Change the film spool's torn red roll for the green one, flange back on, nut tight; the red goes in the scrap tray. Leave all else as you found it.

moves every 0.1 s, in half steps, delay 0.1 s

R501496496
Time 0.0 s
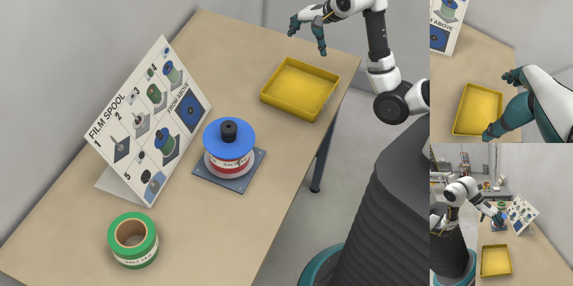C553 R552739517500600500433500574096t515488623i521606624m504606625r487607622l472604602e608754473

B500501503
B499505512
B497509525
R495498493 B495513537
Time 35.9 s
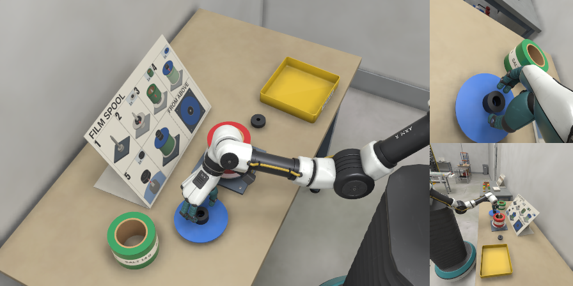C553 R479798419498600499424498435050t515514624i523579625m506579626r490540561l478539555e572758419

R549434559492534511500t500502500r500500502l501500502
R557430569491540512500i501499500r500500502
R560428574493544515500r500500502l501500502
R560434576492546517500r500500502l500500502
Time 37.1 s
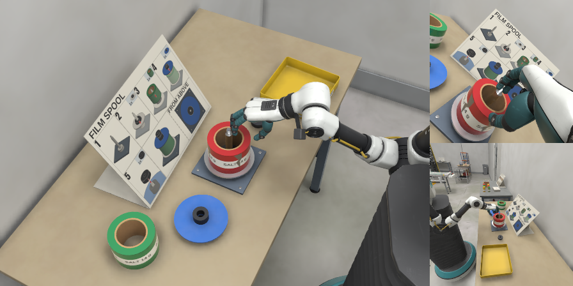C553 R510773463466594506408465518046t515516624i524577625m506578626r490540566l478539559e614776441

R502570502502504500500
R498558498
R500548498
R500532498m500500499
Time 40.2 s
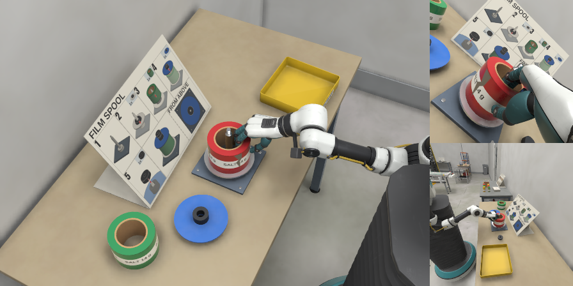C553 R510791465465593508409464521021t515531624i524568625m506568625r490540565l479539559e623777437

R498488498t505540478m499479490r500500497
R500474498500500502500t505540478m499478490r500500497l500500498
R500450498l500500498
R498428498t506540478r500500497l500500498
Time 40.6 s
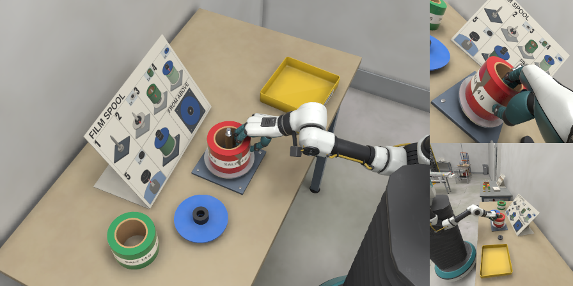C553 R510789465466594508409465521019t515533624i524566625m506567625r490540562l479540556e622777438

R501408496
R501398496r500501497l500501498
R502398498
R500408498
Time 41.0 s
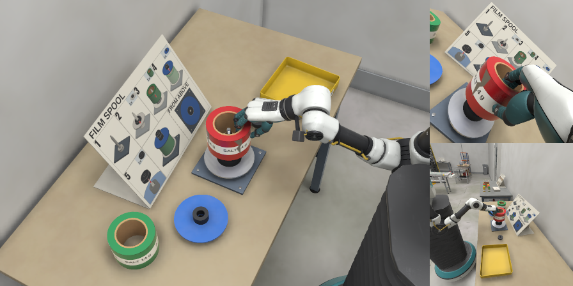C553 R510771465466594508409465521019t515533624i524566625m505567625r490541559l478540553e616776441

R500420498r500501498l500501498
R504432501502502502500
R514452513502514502500
R523468527500530502500r499501499
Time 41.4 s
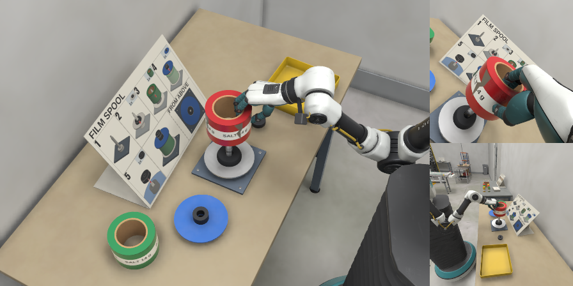C553 R510757466466594509409465522019t515533624i524566625m505567625r490542557l478542551e608773445

R535478546500546502500
R546484563502556502500
R558494577502564502500
R564504585502566500500
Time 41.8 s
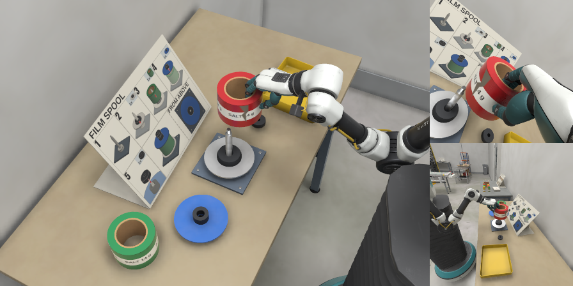C553 R518754477470594519422465551019t514533624i524566625m505567625r490543556l478542551e607773445

R568514588504562501500
R568520588504556501500
R568530586504550501500
R568536584504546501500
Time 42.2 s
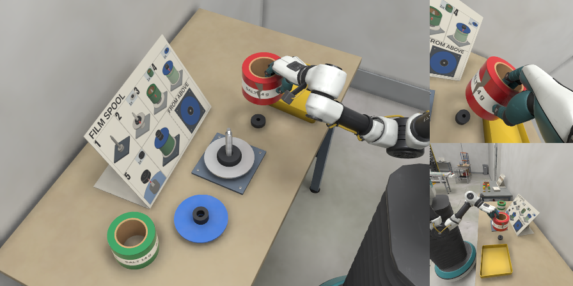C553 R532759496481594529450465579019t514533624i524566625m505567625r490543556l478542551e615771455

R565544579502538500500
R564548577502530500500
R559550569504522501500
R555550562504518501500
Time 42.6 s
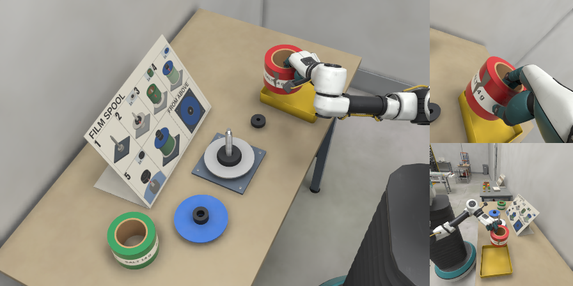C553 R546770513489594533471465589019t515533624i524566625m505567625r490543556l478542551e632761474

R545546548502512500500
R537540540502510500500
R528534530
R522528523502504498500
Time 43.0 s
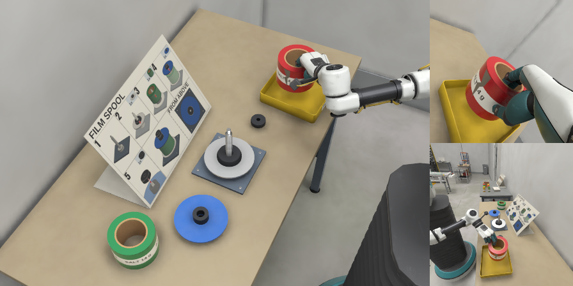C553 R555780524492594534479465591019t515533624i524566625m505567625r489543556l478542551e645748486

R516518513
R509510506
R504502501
R500496498504500501500
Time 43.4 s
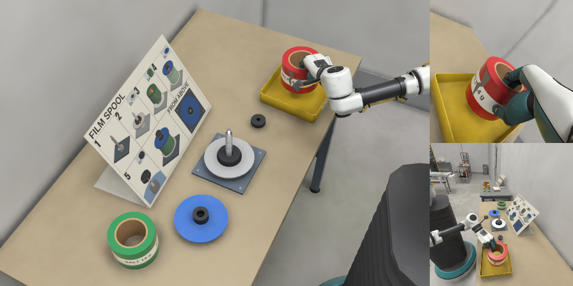C553 R558785527493594534480465592019t515533624i524566625m505567625r489543556l478542551e648744488

hold
hold
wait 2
R499502496504500501500
R499512494
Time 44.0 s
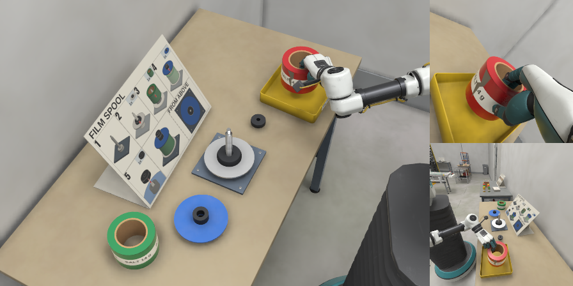C553 R559785527493594535480465591019t515533624i524566625m505567625r489543556l478542551e648744487

R499526494
R499532496
R501536496
R498530498
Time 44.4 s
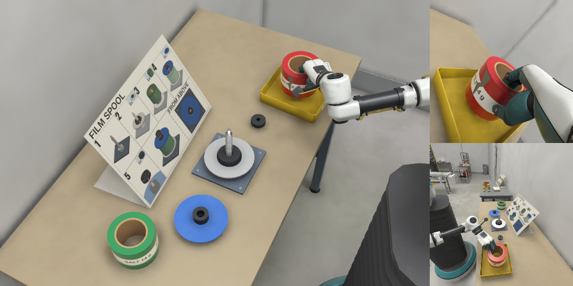C553 R559791527493593535480464591019t515533624i524566625m505567625r489543556l478542551e648752481

R498524498
R499518496
R501512496
R500504498
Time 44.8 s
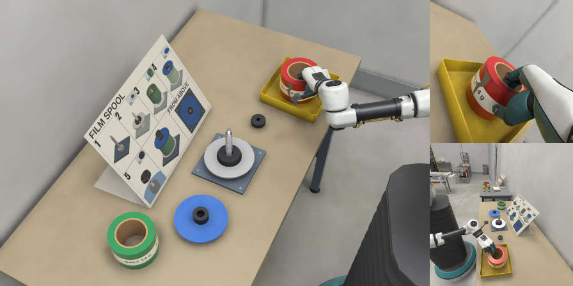C553 R558798527493593535480464591019t515533624i524566625m505567625r489543556l478542551e647757475

R500500498
hold
hold
R500502500500500500500t503522492i498488497m500488496
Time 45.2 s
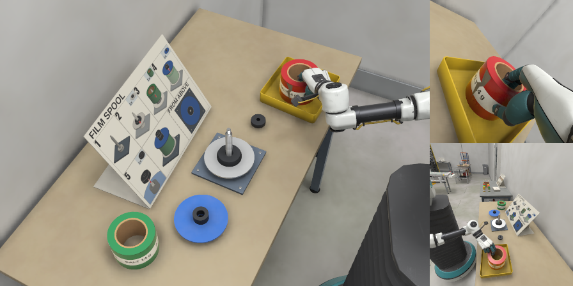C553 R558799527492593535480464591019t515533624i524566625m505567625r490543556l478542551e647757475

R500500500t500499500i500499500m500499500
R500498498t500498500i500502500m500502500
R500496498t500496500i500504500m500504500
R498486498t500487500i500510500m500510500r500499502l500499501
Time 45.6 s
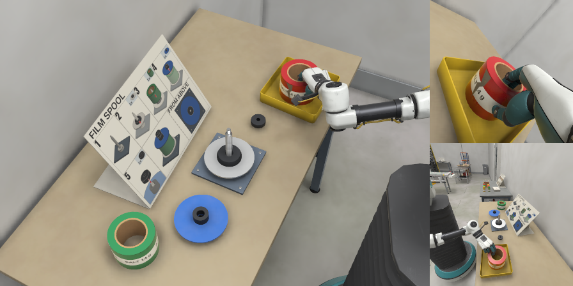C553 R559799527492593535480464591024t515530624i524568625m505569626r489543556l478542551e647757475

R498470498t500484500i500513500m500512499r500499504l501497503
R498452498t500489500i500506500m500506499l501498505
R496442497t500496500i500499500m501499499r500499506l501499503
R489444494500496500500t501501500i500497500m501497500l500500502
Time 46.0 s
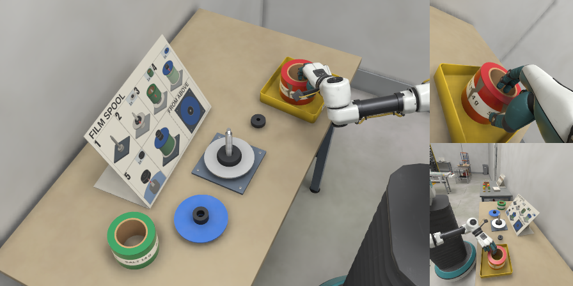C553 R559792527492593535480464591048t514516624i524579625m506579625r490542560l479539555e648753479

R478452489500490500500r500499505l500500502
R457454479500480500500r500500502
R436454466500472498500r500500502l501500502
R419452455500464500500l501500502
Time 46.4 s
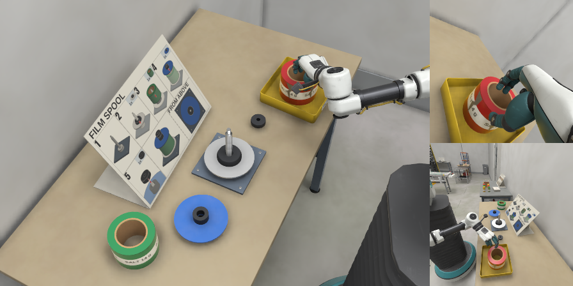C553 R552782524489593534471464589044t515517624i524576625m506577625r490540565l478539557e647746486

R411452447500458500500
R409454444500456500500l500500502
R410458441500458500500l500500501
R411462437500458500500
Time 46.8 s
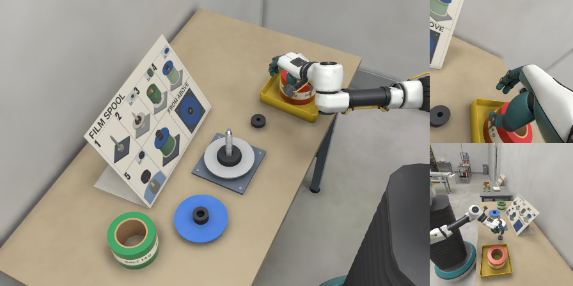C553 R534773513480593529446464576044t515517624i524576625m506577625r490541566l479539559e637755480

R411466435500458502500
R414470433500458502500
R416474432500458500500
R415476427500458500500
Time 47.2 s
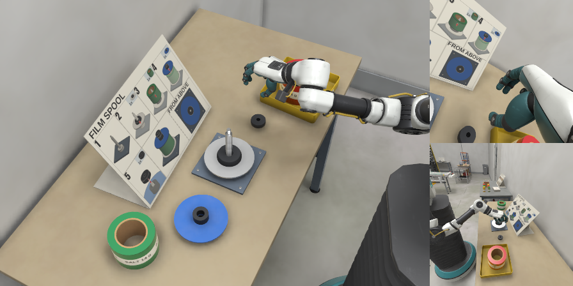C553 R515767500472593522426464557044t515517624i524576625m506577625r490541566l479539559e621765469

R416480423500460502500
R419484420500462502500
R422488421500464500500
R423490417500464500500
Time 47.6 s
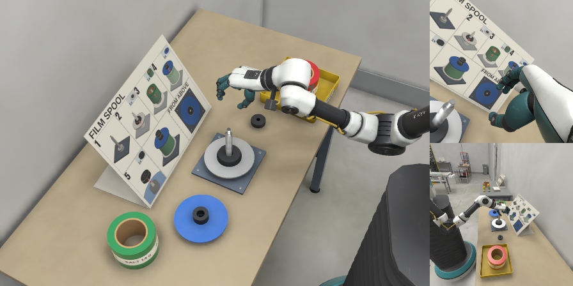C553 R497763484467593513413464534044t515517624i524576625m506577625r490541566l479539559e603768456

R426494415500466502500
R428498414500466502500
R432502412500468500500
R433506411500470500500
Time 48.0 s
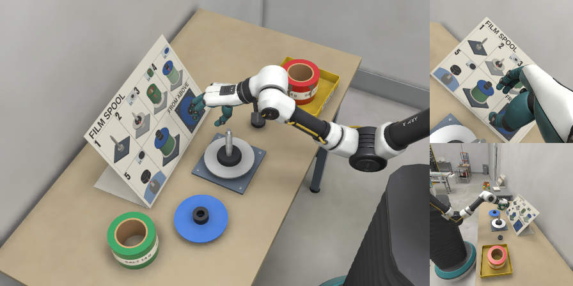C553 R481763466465593504407464511044t515517624i524576625m506577625r490541566l479539559e588767443

R435508411500472502500
R437512407500472502500
R442516406500474502500
R444520405500476500500
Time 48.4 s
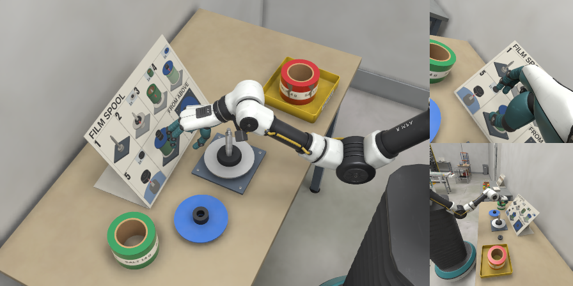C553 R467766447464593497407464492044t515517624i524576625m506577625r490541566l479539559e576762431

R446522405500478500500
R448526404500480502500
R452530404500480502500
R459532412500482502500
